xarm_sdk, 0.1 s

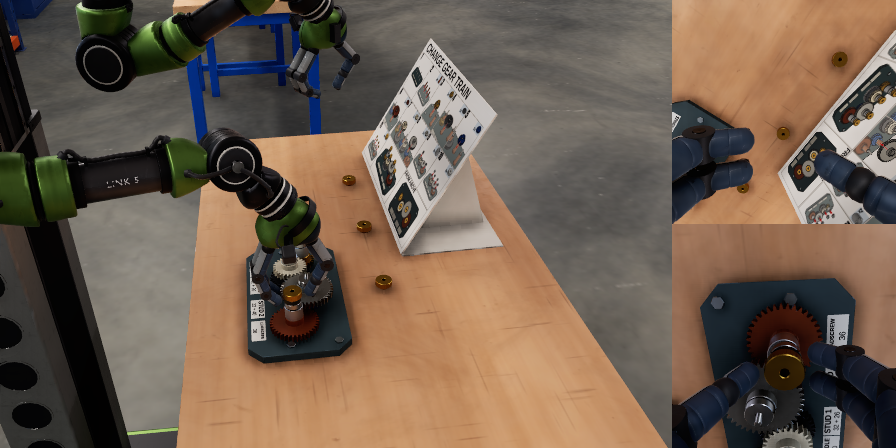R 332 -159 87, 0 0 -100, -100 -7 0, 35, tips 0 -26 145, 12 25 147, -12 25 147. L 419 202 252, 0 0 -100, 85 52 0, 38, tips 0 28 130, 12 -27 130, -12 -27 131. Base. Camera 327 -951 698, 8 84 -53, 99 -10 -2
right.set_servo_cartesian([332.0, -159.4, 86.9, -180.0, -0.1, -86.1])
right.set_gripper_position(233)
right.move_thumb(0.0, -26.3, 145.3)
right.move_index(11.5, 25.2, 147.0)
right.move_middle(-11.5, 25.3, 146.7)
left.set_servo_cartesian([418.6, 202.2, 251.5, -180.0, 0.0, 121.3])
left.set_gripper_position(253)
left.move_thumb(0.0, 27.9, 129.7)
left.move_index(11.5, -26.7, 130.4)
left.move_middle(-11.5, -26.9, 130.8)
base.move(0.0, 0.0, 0.0)

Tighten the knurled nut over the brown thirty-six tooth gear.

right.set_servo_cartesian([331.8, -159.5, 87.0, -179.9, -0.1, -86.2])
right.set_gripper_position(174)
right.move_thumb(0.0, -22.3, 145.3)
right.move_index(11.5, 19.2, 147.0)
right.move_middle(-11.5, 20.3, 146.7)
left.set_servo_cartesian([418.3, 202.1, 251.6, -179.9, 0.0, 121.3])
left.set_gripper_position(251)
left.move_thumb(0.0, 27.6, 129.9)
left.move_index(11.5, -26.8, 130.3)
left.move_middle(-11.5, -26.9, 130.6)
